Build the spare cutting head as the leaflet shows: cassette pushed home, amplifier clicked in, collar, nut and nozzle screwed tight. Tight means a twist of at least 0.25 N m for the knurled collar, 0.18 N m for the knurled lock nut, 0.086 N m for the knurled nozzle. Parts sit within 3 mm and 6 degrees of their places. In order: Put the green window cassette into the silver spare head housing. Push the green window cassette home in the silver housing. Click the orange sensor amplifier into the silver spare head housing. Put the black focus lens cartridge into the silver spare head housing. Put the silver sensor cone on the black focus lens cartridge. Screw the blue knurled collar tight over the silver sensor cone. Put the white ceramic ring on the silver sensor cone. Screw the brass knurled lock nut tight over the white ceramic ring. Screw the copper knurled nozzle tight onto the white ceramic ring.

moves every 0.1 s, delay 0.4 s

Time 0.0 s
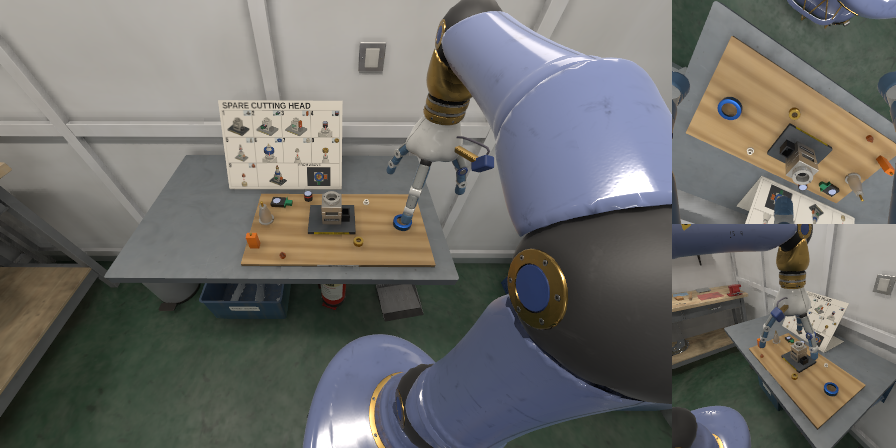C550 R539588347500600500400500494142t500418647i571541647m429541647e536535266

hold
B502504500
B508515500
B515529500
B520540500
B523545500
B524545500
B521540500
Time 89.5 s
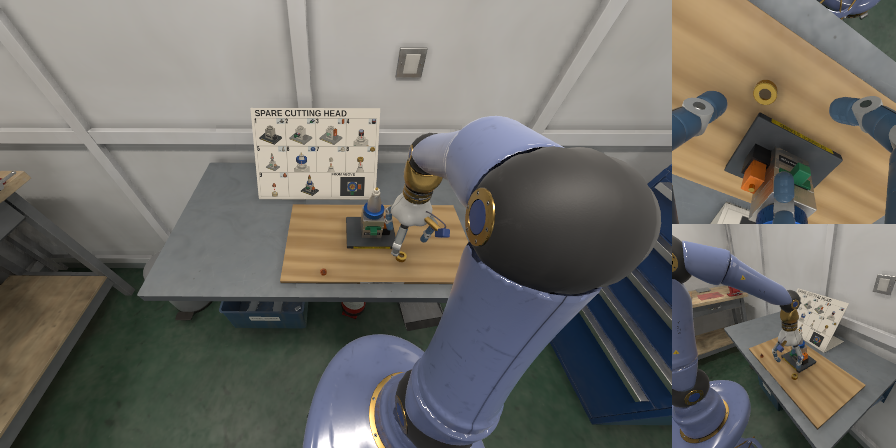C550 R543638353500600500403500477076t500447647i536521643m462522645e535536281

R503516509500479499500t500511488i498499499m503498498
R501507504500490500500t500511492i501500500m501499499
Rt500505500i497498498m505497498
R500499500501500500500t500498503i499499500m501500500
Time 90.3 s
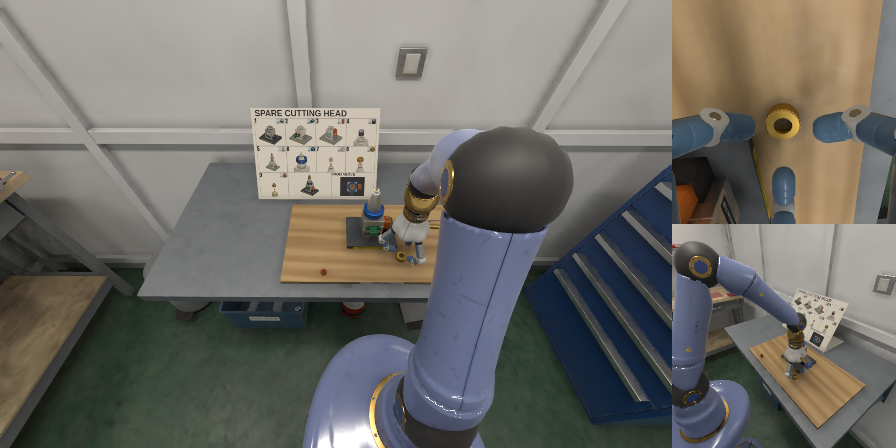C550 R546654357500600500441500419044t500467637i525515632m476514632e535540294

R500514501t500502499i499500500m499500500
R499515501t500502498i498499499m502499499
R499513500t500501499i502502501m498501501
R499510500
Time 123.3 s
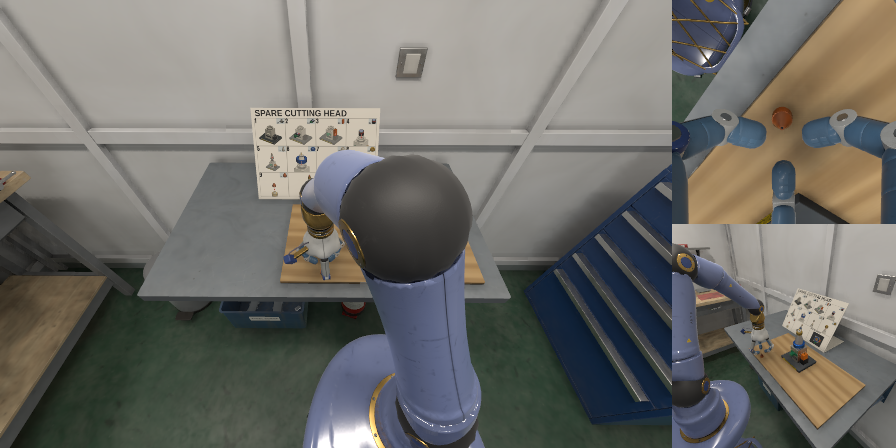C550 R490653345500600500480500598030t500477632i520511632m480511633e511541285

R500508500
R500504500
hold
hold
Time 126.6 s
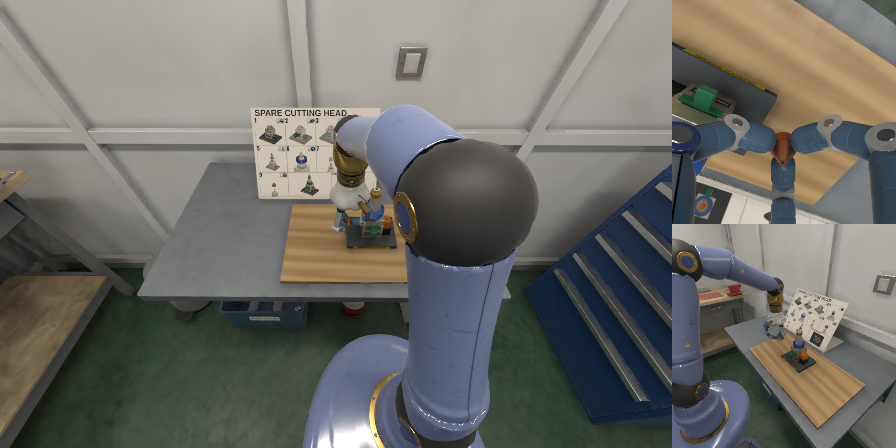C550 R508626363499600500401499483013t500485632i512507632m488506632e524539288

R521487520500453500500
R519501519500457500500
R514511515501470500500
R508514509501484500500e508502508
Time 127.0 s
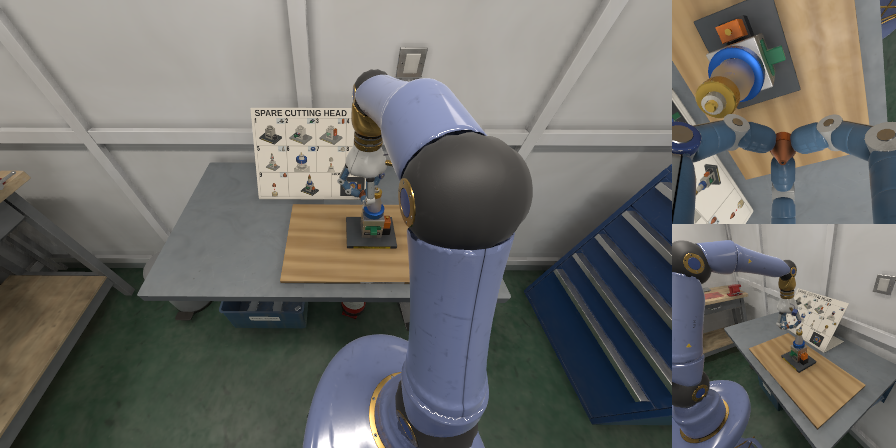C550 R517611372500600500439500421013t500485632i512507632m488506632e526541293

R503509503501493500500e509501504
R501503501
hold
Rt500504497i495496497
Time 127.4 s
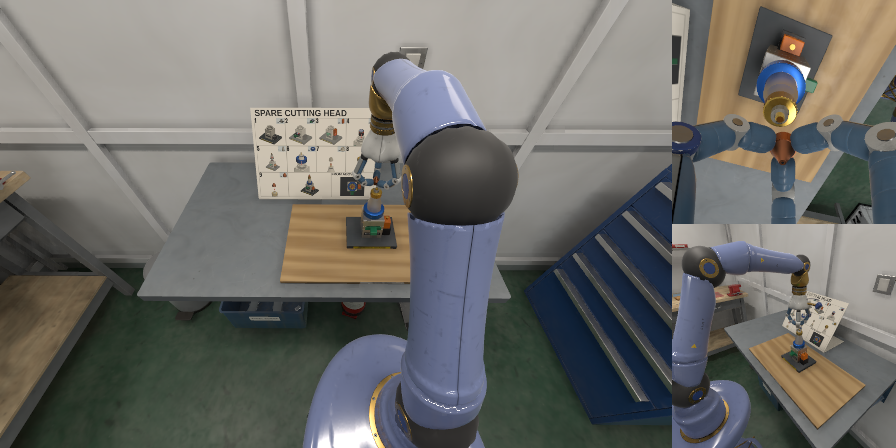C550 R524612380500600500488500401013t500485632i512507632m488506632e528543299

hold
R500502499
R500504499501500501500
R500504500
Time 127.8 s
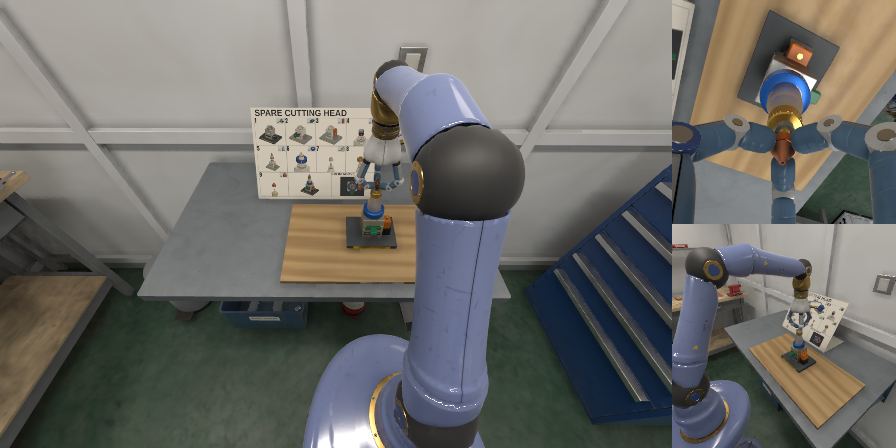C550 R525614380500600500492500400013t500485632i512507632m488506632e529543299

R501502500501500500500
R501503500
R500503500
R500502500
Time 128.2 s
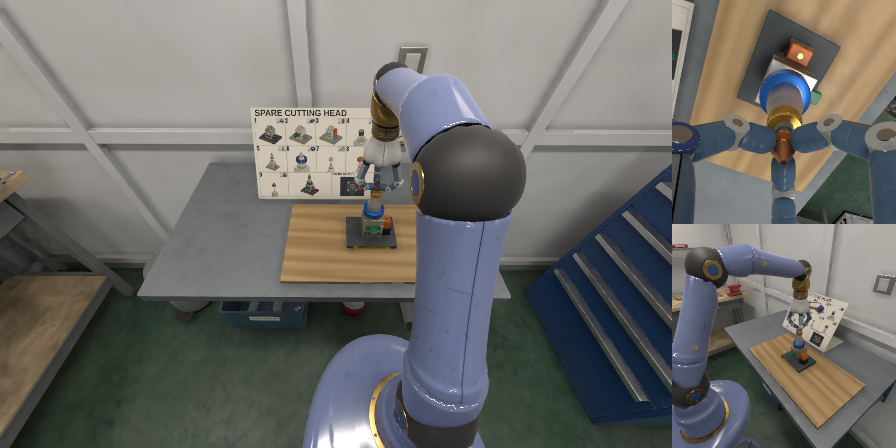C550 R525615380499600501492501400013t500485631i513507632m488507632e529543299

Rm505496496
hold
hold
R500500501500525500500
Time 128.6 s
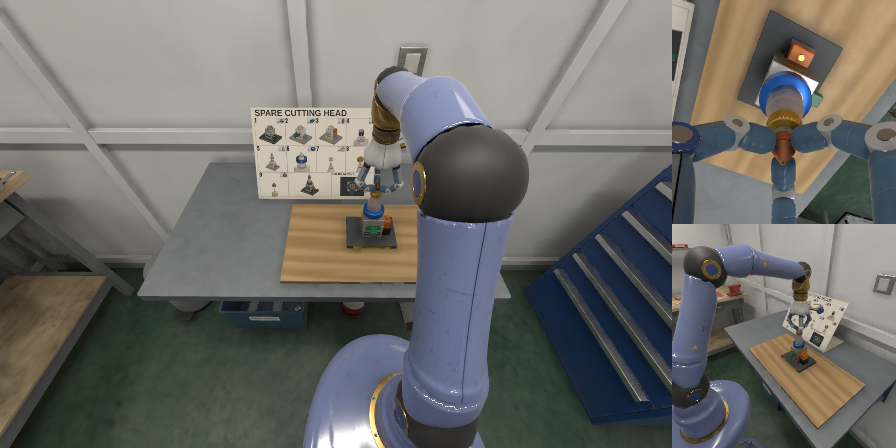C550 R525616380499600502492502400013t500485631i513507632m488506632e529543299

R500500501500550500500
R500500501500559500500
R500500501500560500500
R500500501500560500500
R500500501500560500500
R500500501500560500500
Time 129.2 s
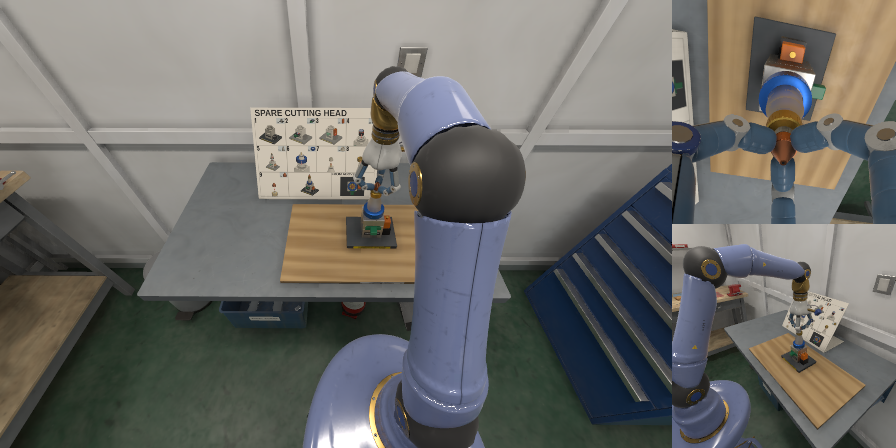C550 R525616380500600502447502415013t500485631i513507632m488506632e528543298

R500501501500560500500
R500501501500559500500
R500500500500560501500
R500500500500560501500e489503503
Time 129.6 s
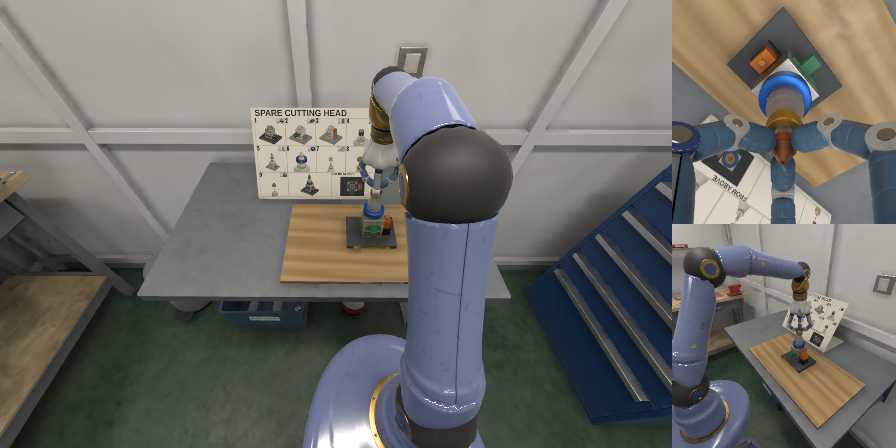C550 R525616380501600501401502489013t500485631i513507632m488506631e525543299

R500500500499559500500
R500500500499559500500
R500500500500560500500
R500500500500560500500
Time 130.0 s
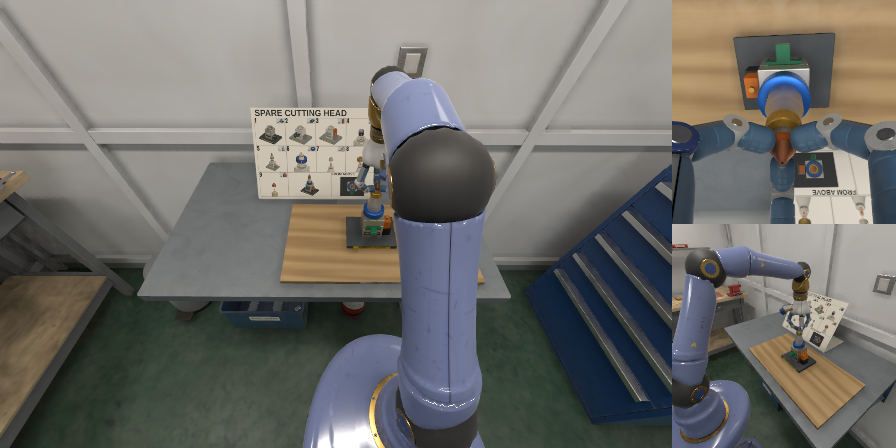C550 R525616380501600500430501571013t500485631i513506632m488506631e521544300

R500500500500559500500
R500500500500559500500e488503501
R499500500500560500500
R499500500500560500500
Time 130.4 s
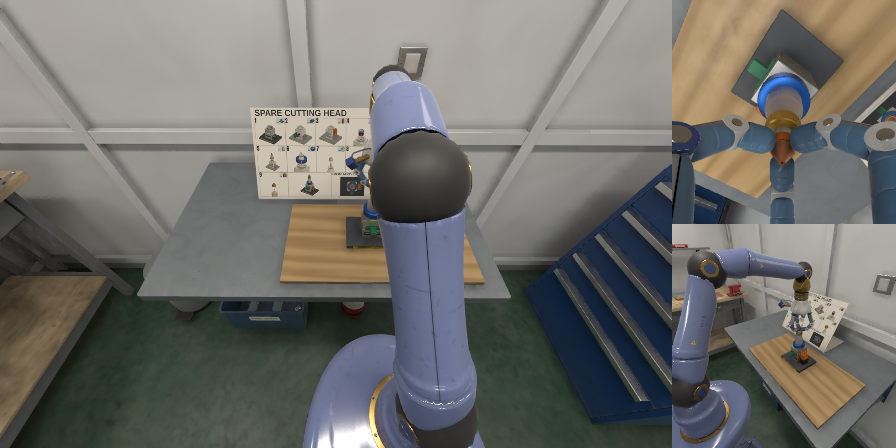C550 R525616380500600498512501599013t500484631i513506632m487506631e518545301

R500500500500559500500
R499500500500559500500
R499500500500560500500e484506501
R499500500500560500500
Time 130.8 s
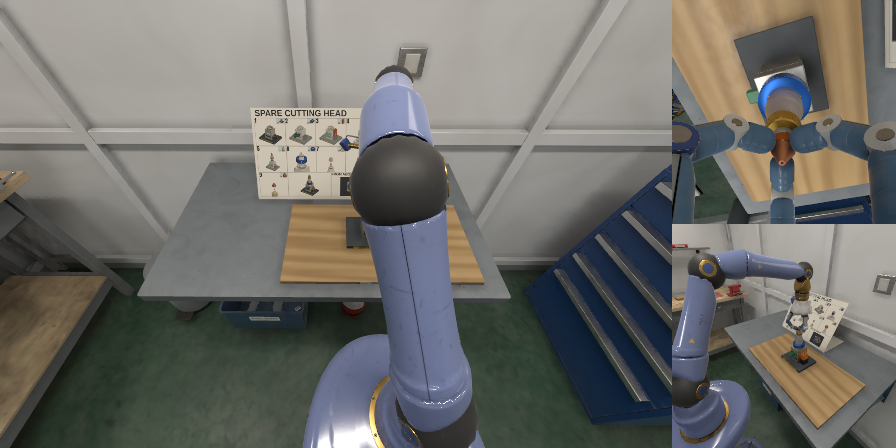C550 R525616380499600499590502543013t500485631i512507632m487506632e513547301

R499500500499559500500t500503499i495497496m506496497
R499500500499559500500
R499501501499556499500i495497497m504497498
R500501501499536499500t500501499i498499499m502499499
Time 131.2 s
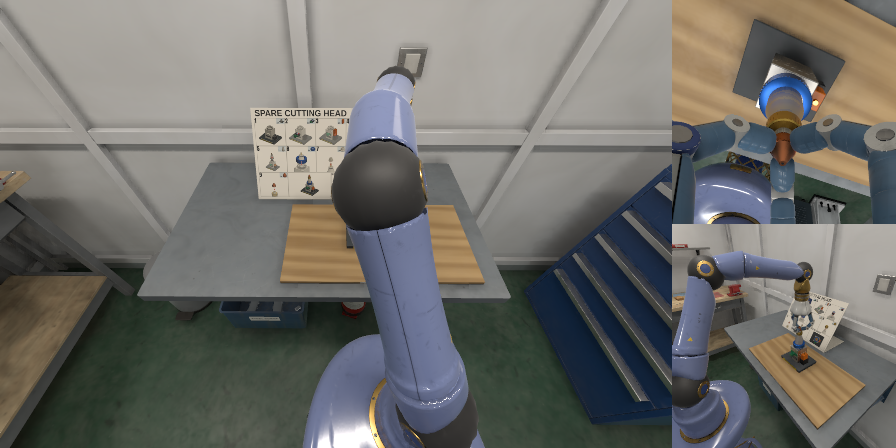C550 R525616380498600500594502466013t500485631i512507632m487506632e507549301

R500500501499511498500t500499500i500500501m499500500
R500500501499481499500i501500500m499501499
R499501500500456499500t500498500i502501500m498501500
R500501500500445500500t500497499i502501499m498501499e512492496
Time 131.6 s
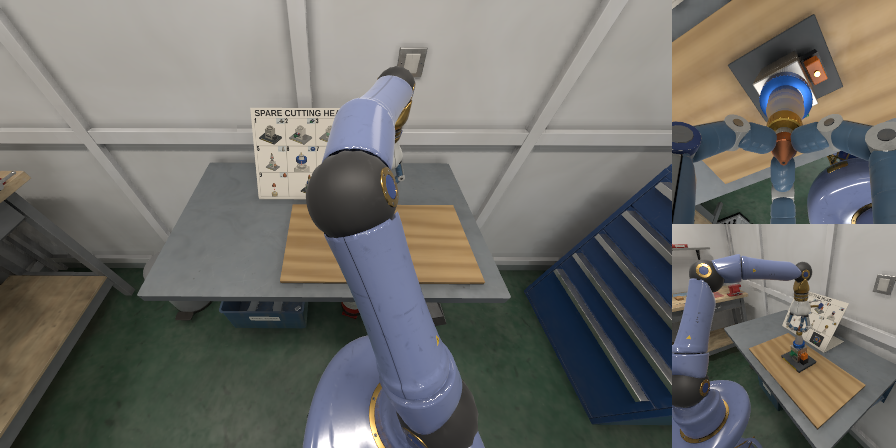C550 R525616380499600501538501408013t500485631i513507632m487506632e502552302

R500499500500444500500t500496500i503501500m497502500
R500499501500445500500i503501500
R501499500500445500500
R501499499500444500500t500499501m499501501
